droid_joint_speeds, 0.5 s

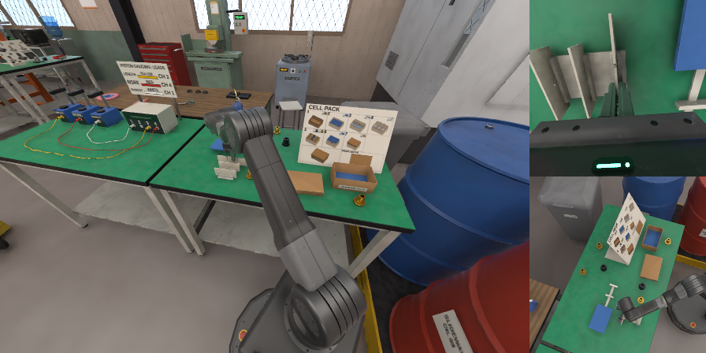R joints -67 62 39 0 80 -47, 390 623 46, 0 0 -100, 91 42 0, 2. Torso joints 405. Base. Camera -103 53 602, 59 44 -68, 60 -80 0

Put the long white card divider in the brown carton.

[0.03, -0.14, -0.04, 0.00, 0.18, -0.03, 1.00, 0.000, 0.000, 0.000, 0.000]
